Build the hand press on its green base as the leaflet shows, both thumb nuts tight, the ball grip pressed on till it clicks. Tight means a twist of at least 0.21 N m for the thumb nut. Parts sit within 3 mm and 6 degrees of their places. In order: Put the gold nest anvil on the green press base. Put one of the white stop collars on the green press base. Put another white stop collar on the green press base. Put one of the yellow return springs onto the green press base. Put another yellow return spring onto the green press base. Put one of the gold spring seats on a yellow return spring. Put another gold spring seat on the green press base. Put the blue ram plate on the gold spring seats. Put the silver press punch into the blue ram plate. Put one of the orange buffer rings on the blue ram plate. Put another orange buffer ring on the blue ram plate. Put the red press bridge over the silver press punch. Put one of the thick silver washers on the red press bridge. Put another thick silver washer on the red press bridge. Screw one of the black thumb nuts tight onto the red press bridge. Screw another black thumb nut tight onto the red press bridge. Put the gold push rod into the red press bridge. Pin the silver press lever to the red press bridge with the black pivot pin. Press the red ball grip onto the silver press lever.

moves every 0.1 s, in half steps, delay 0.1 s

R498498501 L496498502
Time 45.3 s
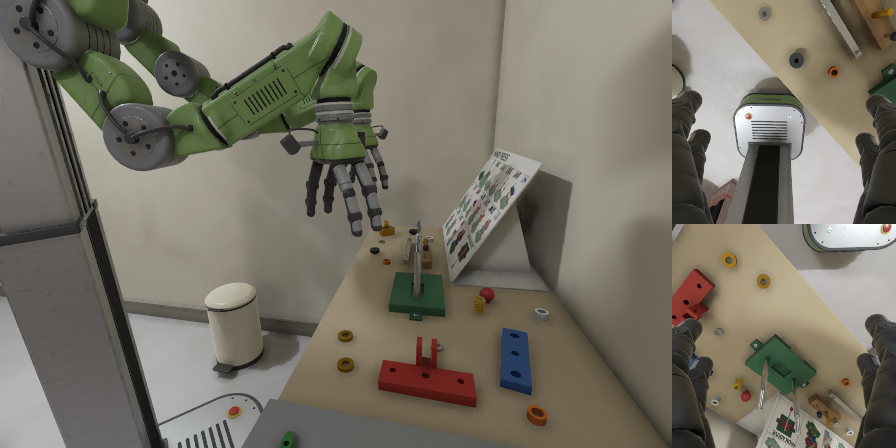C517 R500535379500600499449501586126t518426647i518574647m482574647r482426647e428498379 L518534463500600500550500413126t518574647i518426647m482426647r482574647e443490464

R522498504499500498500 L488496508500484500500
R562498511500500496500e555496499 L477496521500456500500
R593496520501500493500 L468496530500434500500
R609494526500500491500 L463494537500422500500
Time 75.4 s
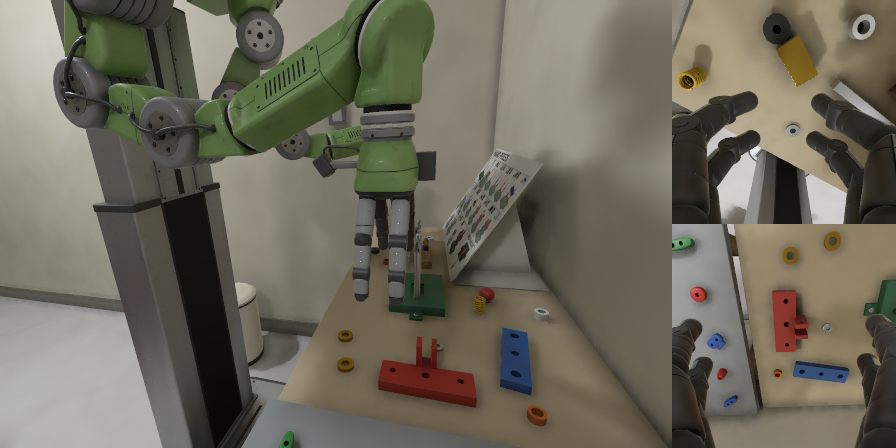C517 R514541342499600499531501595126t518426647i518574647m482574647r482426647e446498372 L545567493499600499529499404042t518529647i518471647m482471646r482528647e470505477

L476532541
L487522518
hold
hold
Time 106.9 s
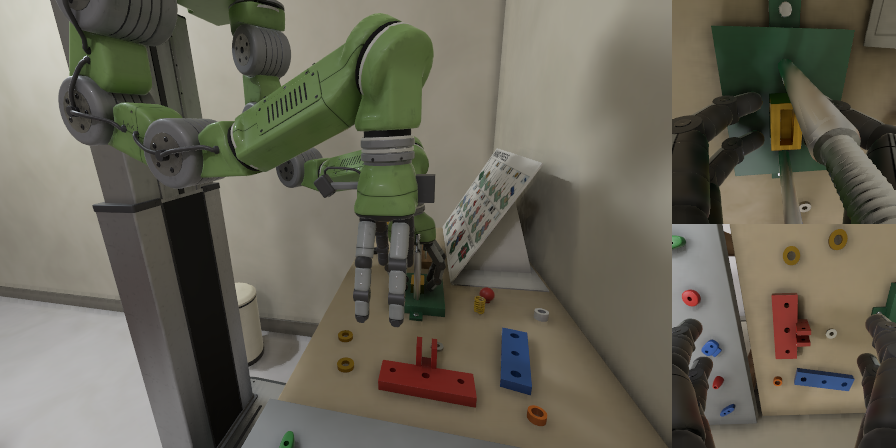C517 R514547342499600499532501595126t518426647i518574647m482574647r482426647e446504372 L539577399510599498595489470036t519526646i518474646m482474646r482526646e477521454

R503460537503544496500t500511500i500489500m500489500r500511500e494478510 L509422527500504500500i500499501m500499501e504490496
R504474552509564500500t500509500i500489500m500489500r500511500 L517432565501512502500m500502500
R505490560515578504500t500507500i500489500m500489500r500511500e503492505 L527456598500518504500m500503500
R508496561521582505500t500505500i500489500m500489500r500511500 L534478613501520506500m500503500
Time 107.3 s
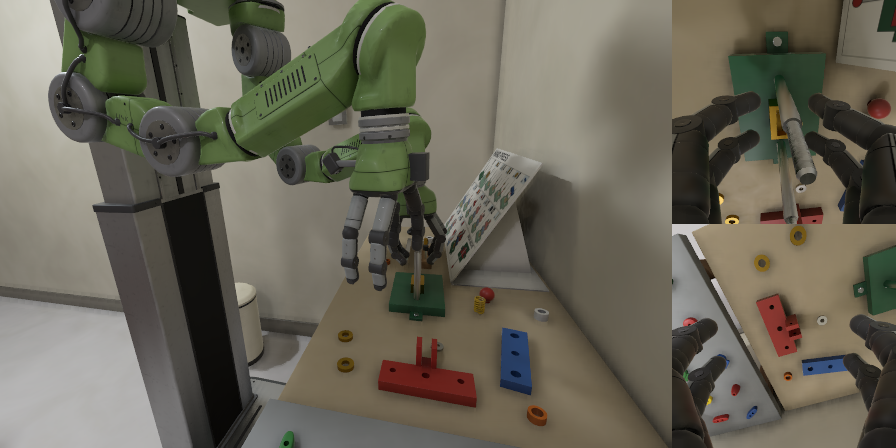C517 R515541349501600503562497578104t518440647i518560647m482560647r482440647e444500373 L542564407510599497593490465037t519526646i518473647m482471647r482526646e478519456

R513496556525580505500t500505500i500489500m500489500r500511500e506500499 L537490618503522505500
R515496553530580505500t500506500i500489500m500489500r500511500 L536494621504524504500
R523496546530578507500t500507500i500489500m500489500r500511500e511506495 L533494620504522503500
R529498544532578511500t500508500i500489500m500489500r500511500e516506492 L534494622504522503500
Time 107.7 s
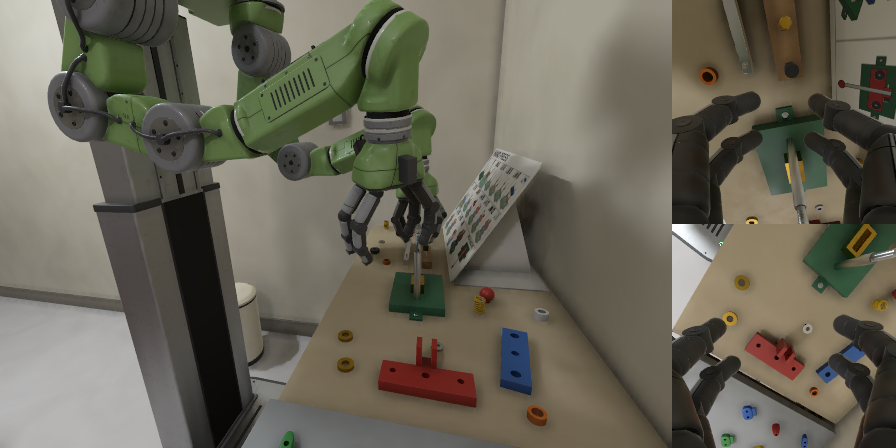C517 R519540363504598522597491524080t518448647i518544647m482544647r482456647e446499374 L550562433506600497586494450037t519526646i518473647m482474647r482526646e477517466

R546498537530578512500t500509500i500488500m500489500r500511500 L535494623504522504500
R567496531530578510500t500509500i500488500m500488500r500512500e537502488 L537492622504522504500
R588498523525574505500t500509500i500488500m500488500r500512500 L536494625504522504500
R606494514521568501500t500510500i500494500m500495500r500506500 L536492625504522503500
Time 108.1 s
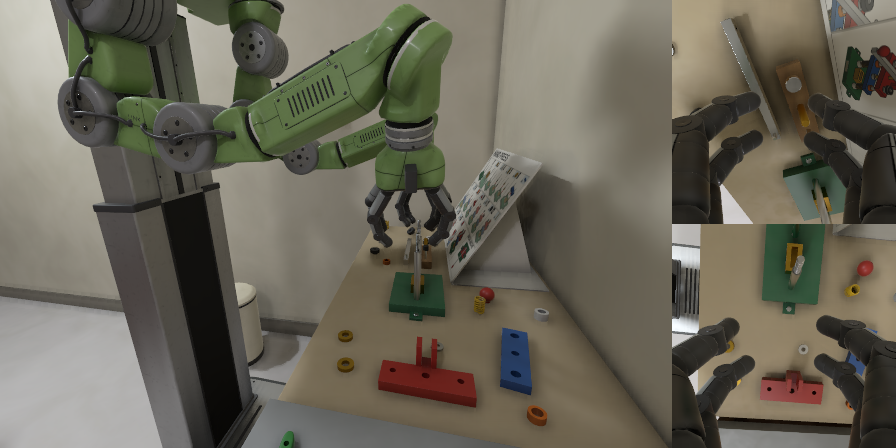C517 R530540369511593536597498475058t518458647i518532647m482533647r482467647e450500372 L556561455502600497578497438037t519526646i518473647m482474647r482526646e479515469

R616494509515564495500t500512500i500495500m500495500r500505500 L532492616504522503500
R621498509513564491500i500498499m500498499r500502499 L526492601504518503500
R620500507512564487500t500507498i500487496m500486496r500514496 L519492569503512501500
R620498507508564485500t500503500i500499500m500499500r500501500 L508494534
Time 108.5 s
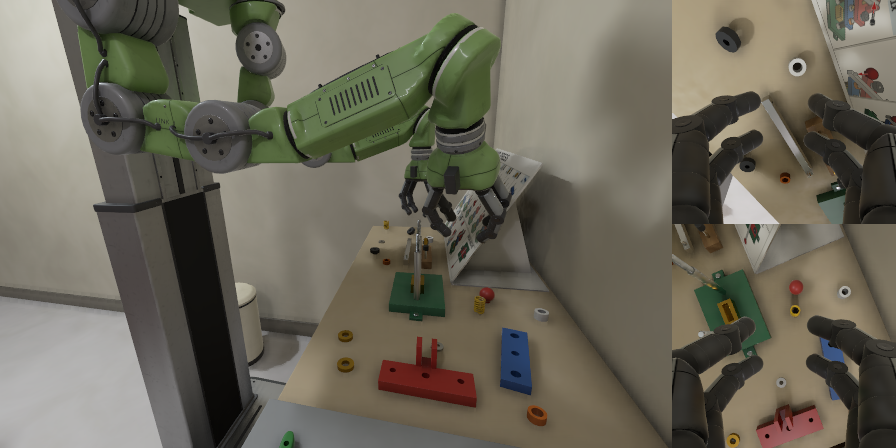C517 R554540372529588537576503435040t518471647i518526647m482527647r482474647e461500370 L563560477500600498569499428037t519526646i518473647m482474647r482526646e486511475

R618504503507566483500t500505499i500495499m500495499r500505499 L498498510502502499500
R615516502506566481500t500501501i500505502m500505502r500494502
R599544502504562480500i500504501r500496501 Le502490499
R573576503500554482500m500504501e512536523
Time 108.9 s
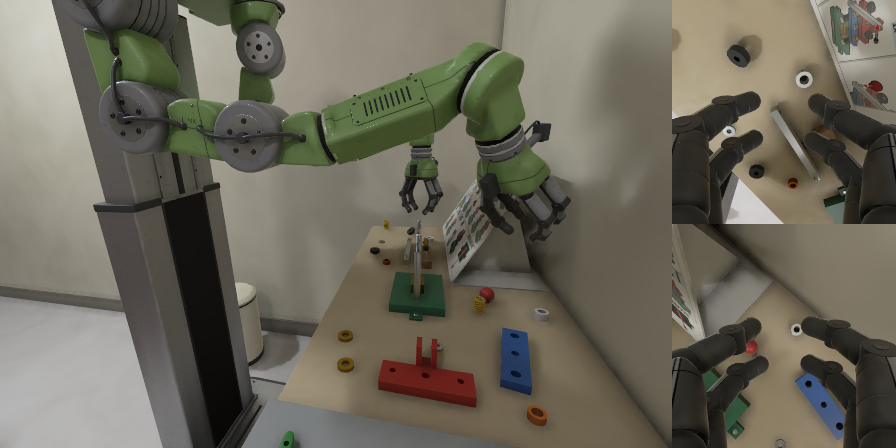C517 R579542372551582524539503408032t518474647i518523646m482523646r482477646e471500371 L563559480500600499568499427037t519526646i518473647m482474647r482526646e487510476

R541606502499546485500e497546521 Le502490499
R515616499500536487500e488550517 Le502490499
R506604499499524489500
R510588502497514495500
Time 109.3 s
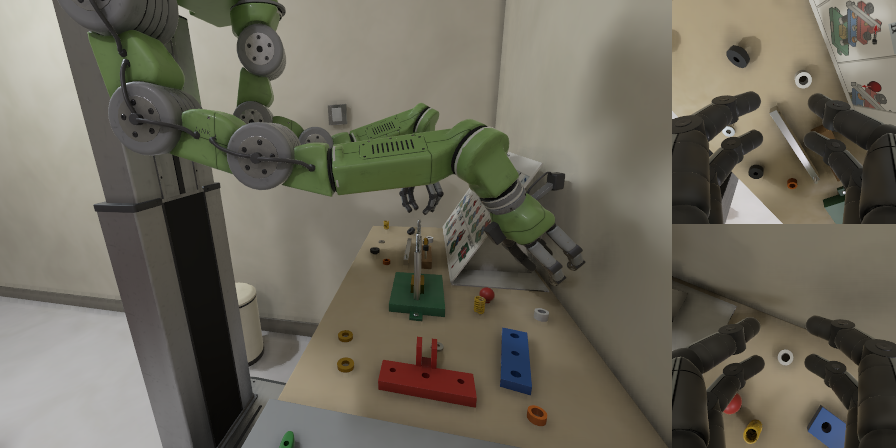C517 R588563372562578508511502401036t518474647i518526647m482526647r482474647e472507375 L563560480500600499568500427037t519526646i518473647m482474647r482526646e487508476

R513552504497508495500
R507524501
hold
L497498499
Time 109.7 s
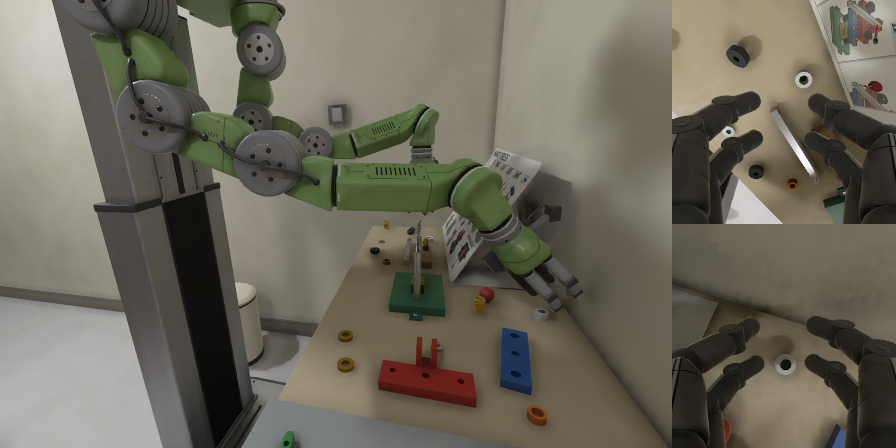C517 R591573372564577504506501400036t518474647i518526647m482526647r482474647e474510376 L563560480500600499568500427037t519526646i518473647m482474647r482526646e486508476

R496498500
hold
hold
L498498496
hold
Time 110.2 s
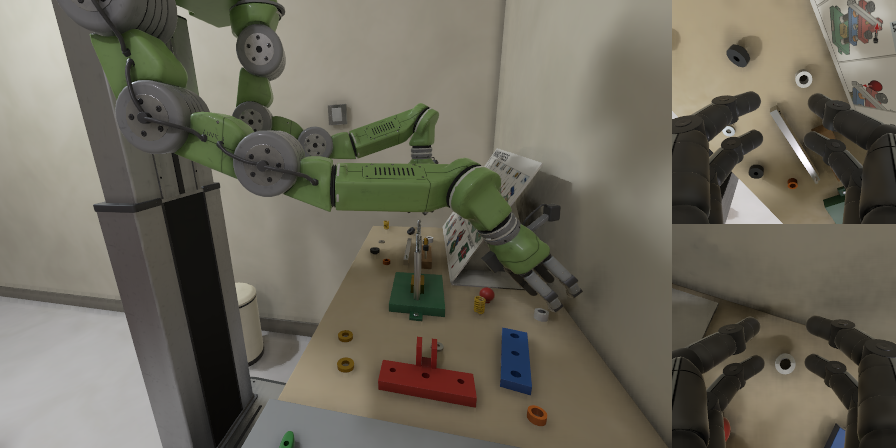C517 R590573372564576504506501400036t518474647i518526647m482526647r482474647e474510376 L563560480500600499568500427037t519526646i518473647m482474647r482526646e487508476

L496498497
hold
hold
R499518498
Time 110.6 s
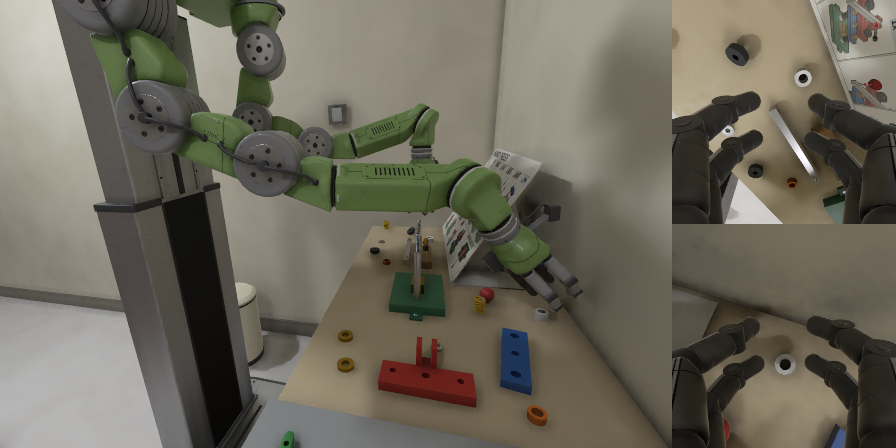C517 R590573372564576504506501400036t518474647i518526647m482526647r482474647e474510376 L563560479500600499568500427037t519526646i518473647m482474647r482526646e486508476

R501534497
R498534496
R499518498t500504500i500497500m500497500r500503500
R496510500t500509500i500491500m500491500r500509500
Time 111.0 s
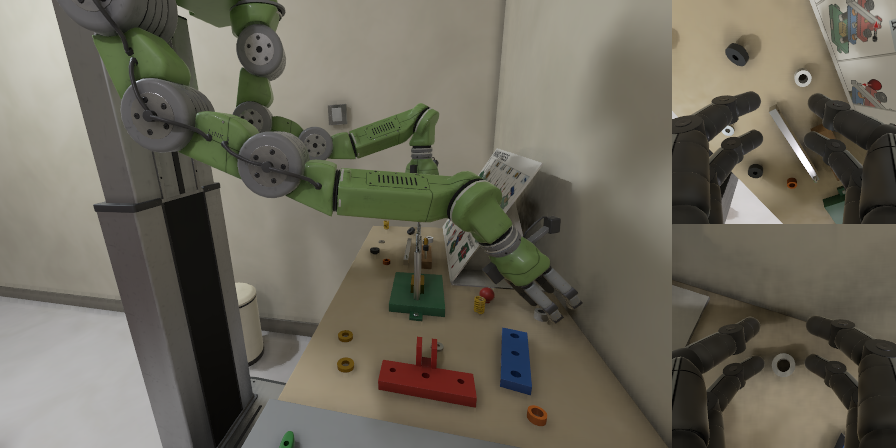C517 R591578372564576504506501400036t518474647i518526647m482526647r482474647e475511376 L563560479500600499568500427037t519526646i518473647m482474647r482526646e486508476

R496504500t500512500i500488500m500488500r500512500
Rt500504498i500494498m500494498r500506498
Rt500502500i500498500m500498500r500502500
Rt500501500i500499500m500498500r500501500
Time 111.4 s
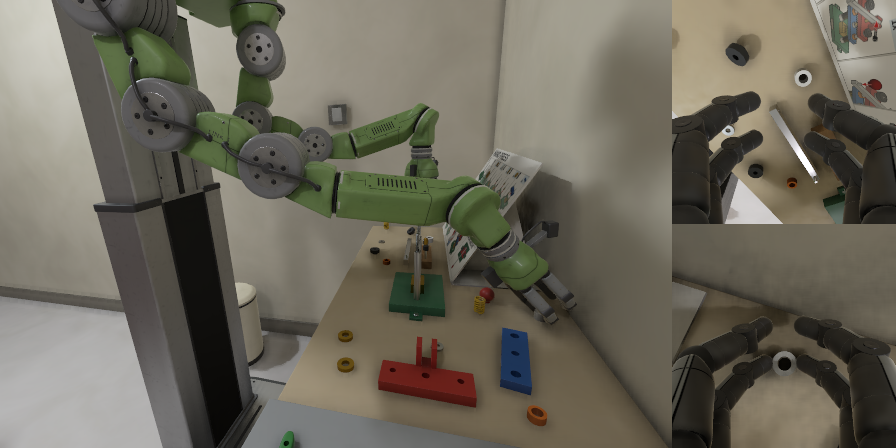C517 R590580372564576504506501400016t518484646i518516646m482518646r482482646e475511376 L563559479500600499568499427037t519526646i518473647m482474647r482526646e486508476

Rt500507498i500492498m500491497r500509497
Rt500511496i500484494m500483494r500517494
Rt500513495i500481492m500479491r500521491
Ri500487494
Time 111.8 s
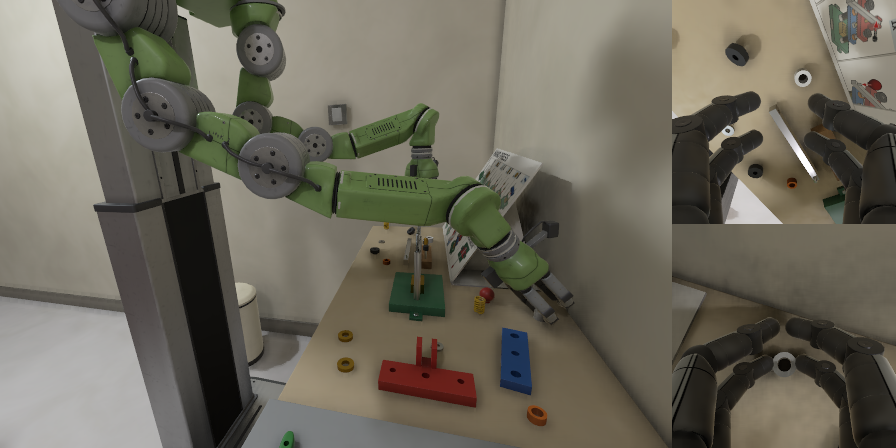C517 R591580372564576504506501400000t518492644i518506643m482516646r482484646e475511376 L563560479500600499568500427037t519526646i518473647m482474647r482526646e486508476

Rt500505498i500493497
R500494500t500504498m500481492r500518493
R498474501i500495498m500482493
R496452502500494500500t500503498m500483493r500517493
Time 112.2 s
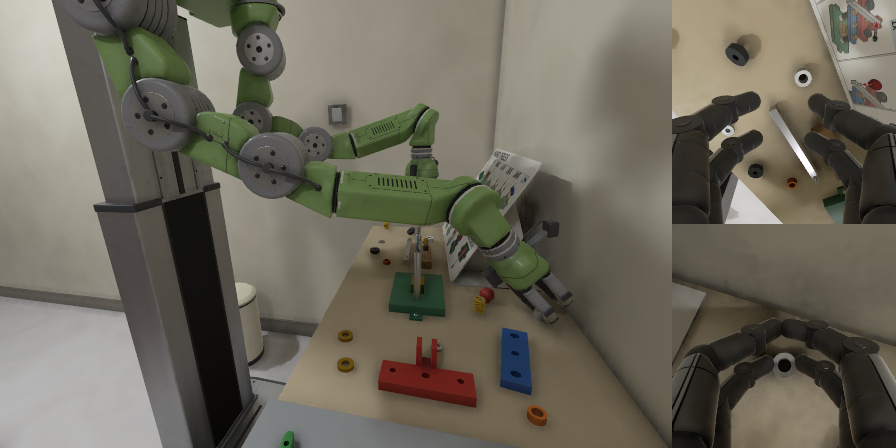C517 R591579372564576504506501400000t518493644i518505642m482516646r482484646e475511376 L563560479500600499568500427037t519526646i518473647m482474647r482526646e486508476

R488442508500474500500i500495498r500516494
R482446513500452500500t500503499i500496498m500484494
R476460519501432502500i500495498m500483494
R472470521501422502500t500504498i500494497m500482493r500518493
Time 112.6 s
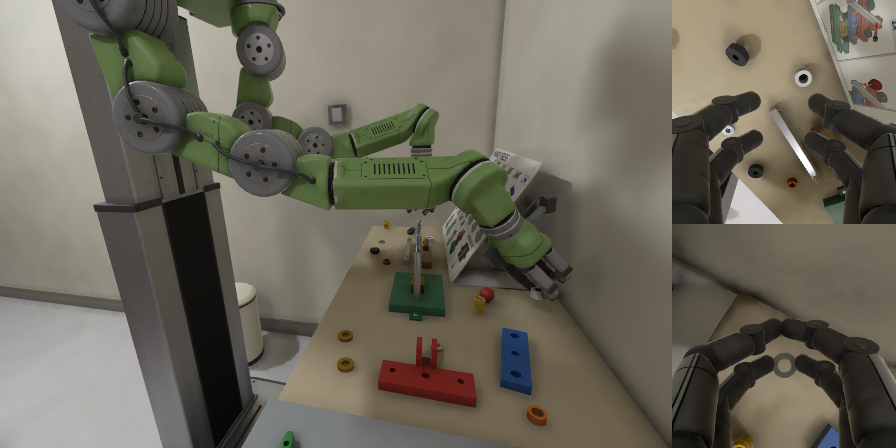C517 R588568375562576518528500404000t518492644i518505643m482516646r482484646e473510375 L563560479500600499568499427037t519526646i518473647m482474647r482526646e486508476

R471478522502418499500r500517493
R471478522502418499500t500503498i500495498m500483493r500516494
R469478522502416499500i500496498m500484493
R467476523501416497500m500483493
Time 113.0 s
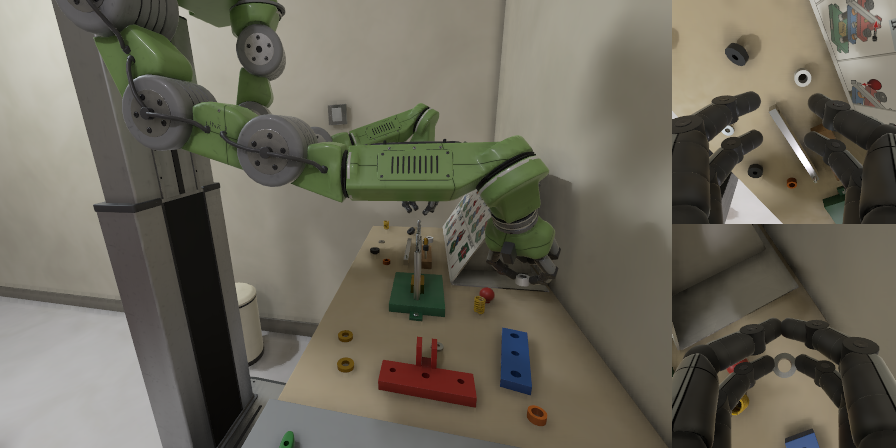C517 R582564380543576548575500434000t518492643i518505642m482516646r482484646e479505369 L563560479500600499568500427037t519526646i518473647m482474647r482526646e486508476

R464476522497418490500t500504498i500495497r500517493
R463476521496420484500t500505498i500494497m500481492r500518493
R461480520495422476500i500493497r500519492
R462478522493424472500t500505498i500493497m500480492
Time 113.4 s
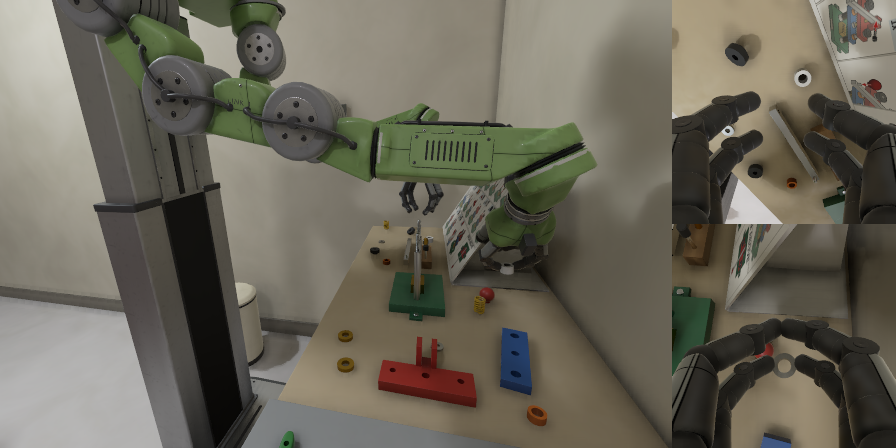C517 R575560385517576563598491485000t518493643i518505642m482516646r482484646e489497364 L563560479500600499568500427037t519526646i518473647m482474647r482526646e486508476

R462480522489424474500m500481492
R465478520486424476500
R465480520482424478500i500494497m500482492r500518493
R466480522478424479500t500504498
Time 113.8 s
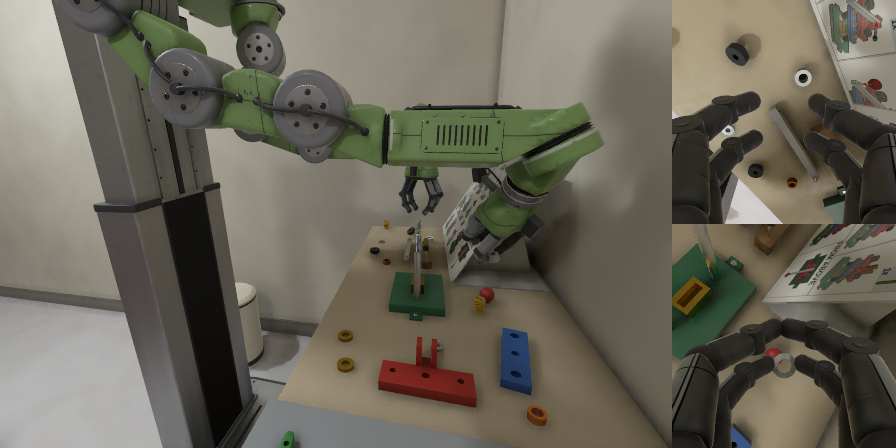C517 R567556390496581559586473543000t518493643i518504642m482516646r482484646e493492367 L563560479500600499568500427037t519526646i518473647m482474647r482526646e486508476

R466478522475422486500i500495497m500483492r500517493
R468478521473424491500m500483493
R468476521472424494500e522478547 Le503498501
R468478521470422495500i500494497m500482493r500518493
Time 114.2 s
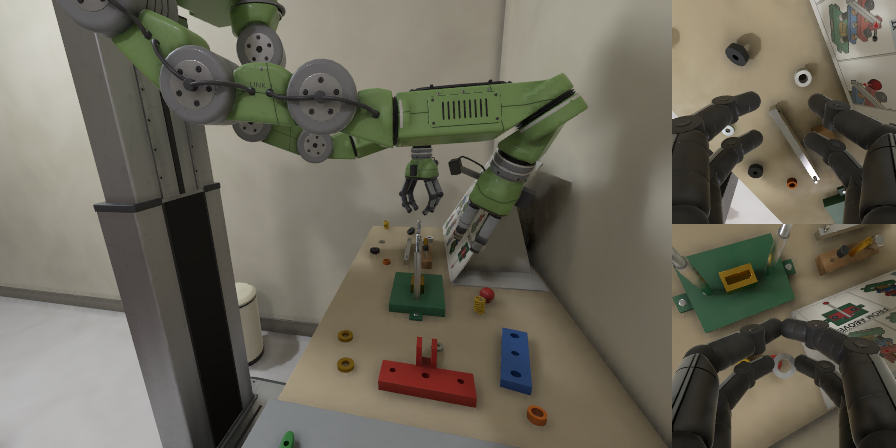C517 R560552393477591536548478585000t518493643i518505642m482516646r482484646e497488376 L563560479500600499568500427037t519526646i518473647m482474647r482526646e486508476

R468480521470424493500t500505498i500493497m500481492r500519492
R468480521470426490500
R468480521470426488500e471508555
R468478521470426490500e464500554 Le504508500
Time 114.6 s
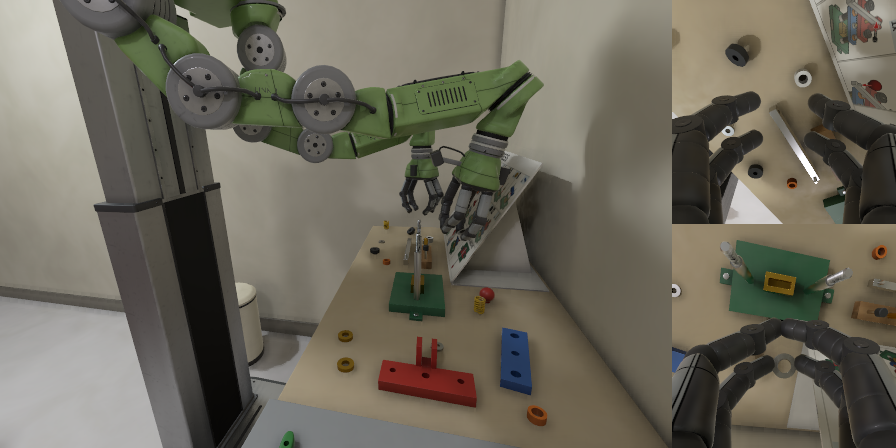C517 R555549396473596506503494600000t518493643i518505642m482516646r482484646e495489384 L563560479500600499568500427037t519526646i518473647m482474647r482526646e486508476

R468478521469426496500
R470480520468426503500t500504498i500494497m500482493r500518493
R474476520467426510500
R474476520469426513500
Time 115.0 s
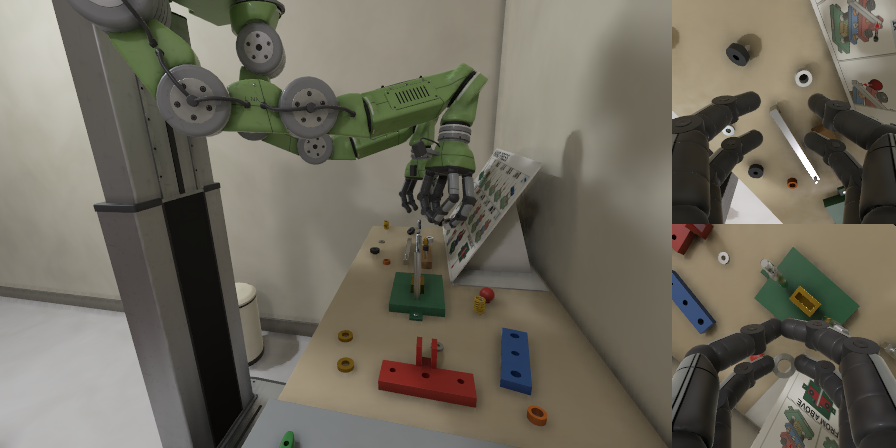C517 R549544399481594473452515586000t518493643i518505642m482516646r482484646e487491395 L563560479500600499568500427037t519526646i518473647m482474647r482526646e486509476

R472478521471426513500
R471478519473426509500
R473478518474426511500
R476478519477428516500
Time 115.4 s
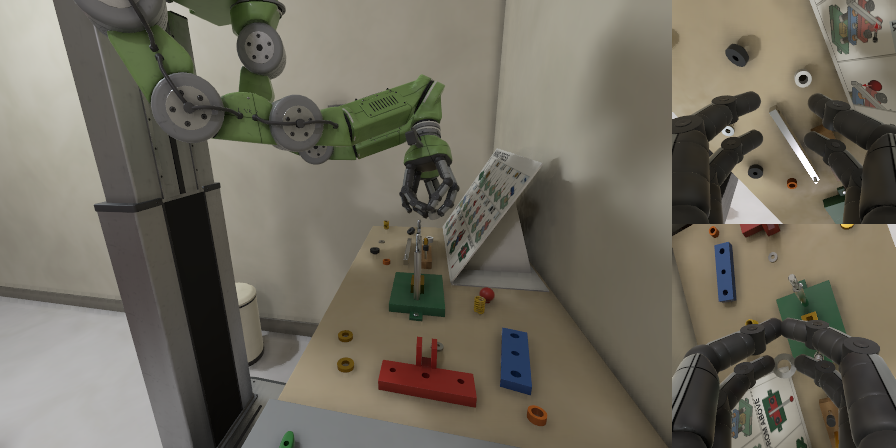C517 R544539403498584446411524540000t518493643i518505642m482516646r482484646e477498404 L563560479500600499568500427037t519526646i518473647m482474647r482526646e486509476

R480482519479432524500i500494498r500517493
R486490516482440531500
R492510511487458531500
R498522505491478527500m500483493
